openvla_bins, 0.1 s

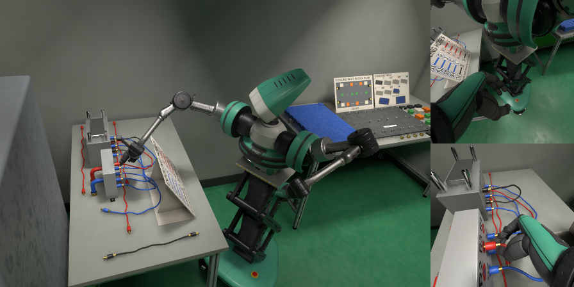R -513 103 1766, -63 67 39, 13 -41 90, 3, tips 12 31 124, 24 47 125, 7 52 126, -10 41 61, -21 40 55. L 327 246 1378, 31 71 64, 51 45 -74, 29, tips 15 -25 124, 24 -69 125, 7 -68 125, -10 -40 66, -21 -39 60. Base. Camera 2093, 8 -82 -56

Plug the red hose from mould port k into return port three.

128 128 128 128 128 128 0 128 128 128 128 128 128 128 128 128 128 128 128 128 128 128 128 128 128 128 128 128 78 128 128 128 128 128 128 128 128 128 128 128 128 128 128 128 128 128 128
